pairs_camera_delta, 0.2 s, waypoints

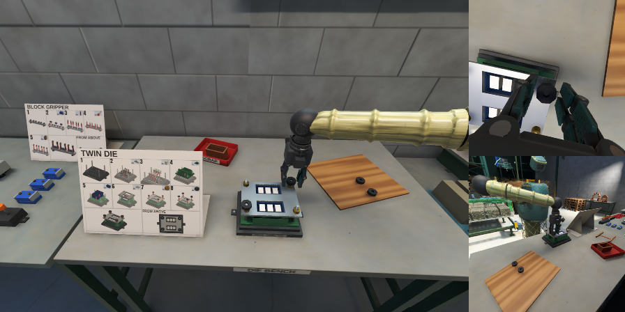R 211 85 744, 0 79 62, 99 6 -9, 45. Base. Camera 659, 0 -79 -62

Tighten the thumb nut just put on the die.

position x=+0 y=+0 z=+0 rotation rx=+0.0 ry=-19.7 rz=-15.4 | base forward=+1 left=+0 turn_left=+0.0
